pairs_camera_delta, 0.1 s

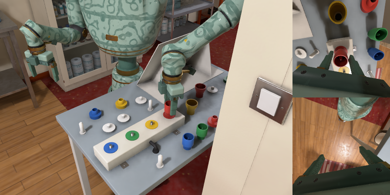R -450 -95 1125, 1 80 60, 94 20 -28, 110. L 89 37 944, 0 81 59, 29 56 -77, 49. Base. Camera 675, -1 -80 -60

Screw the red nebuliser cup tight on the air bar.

R: position x=+0 y=+0 z=+0 | L: position x=+0 y=+0 z=-1 rotation rx=-0.1 ry=-22.1 rz=-16.4 | base forward=+0 left=+0 turn_left=+0.0
